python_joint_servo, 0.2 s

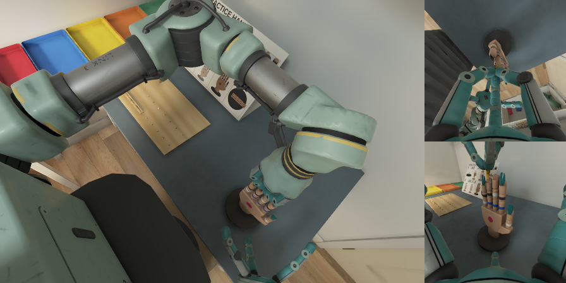R joints -26 42 -11 141 47 -12 110, 357 -147 164, 76 64 0, 56 -66 -50, 142, tips 0 -109 127, 96 55 129, -96 55 129. L joints 100 3 -86 97 -118 114 55, 413 -74 248, 0 0 -100, 100 -3 0, 0, tips 0 9 146, 7 -4 145, -7 -3 146. Torso joints 360. Base. Camera 199 -54 690, 38 29 -88, 75 -65 11
right.servo_j([-0.459, 0.729, -0.187, 2.457, 0.821, -0.204, 1.914])
right.gripper.move(0.142)
right.move_thumb(0.000, -0.109, 0.127)
right.move_index(0.096, 0.055, 0.129)
right.move_middle(-0.096, 0.055, 0.129)
left.servo_j([1.737, 0.053, -1.506, 1.692, -2.056, 1.987, 0.962])
left.gripper.move(0.000)
left.move_thumb(0.000, 0.009, 0.146)
left.move_index(0.007, -0.004, 0.145)
left.move_middle(-0.007, -0.003, 0.146)
torso.move(0.360)
base.move(0.000, 0.000, 0.000)

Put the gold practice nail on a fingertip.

right.move_index(0.095, 0.055, 0.129)
right.move_middle(-0.095, 0.055, 0.129)
left.servo_j([1.731, 0.056, -1.509, 1.696, -2.060, 1.983, 0.965])
left.move_thumb(0.000, -0.001, 0.141)
left.move_index(0.004, 0.002, 0.142)
left.move_middle(-0.001, 0.004, 0.141)
